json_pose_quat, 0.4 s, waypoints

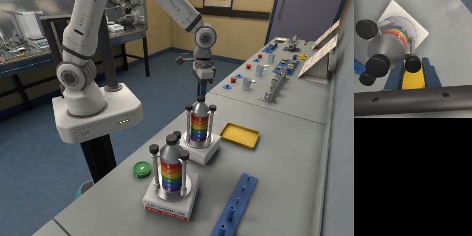R 329 395 240, -1 0 -100, -94 34 1, 30. Base. Camera 895 -47 613, -72 42 -56, 51 86 0
{"arm": {"position": [0.329, 0.395, 0.240], "rotation": [0.003, 0.575, -0.818, -0.003], "gripper": 0.030}, "base": [0.000, 0.000, 0.000]}

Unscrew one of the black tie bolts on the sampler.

{"arm": {"position": [0.330, 0.395, 0.239], "rotation": [0.003, 0.551, -0.834, -0.003]}}
